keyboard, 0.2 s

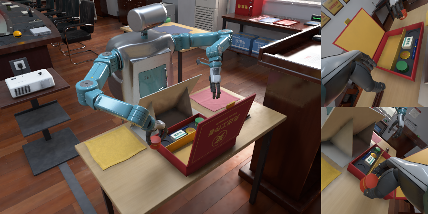R -55 710 855, -9 99 8, 77 2 63, 46, tips 15 12 125, 22 73 126, 4 73 125. L 257 650 1151, 1 100 0, -5 0 100, 57, tips 15 -11 124, 21 -82 125, 4 -83 125. Base. Camera 854, -3 53 85, 100 5 0

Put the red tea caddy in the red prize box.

R> d12 f1 w32 i1 q11 j1 x15 L> x1
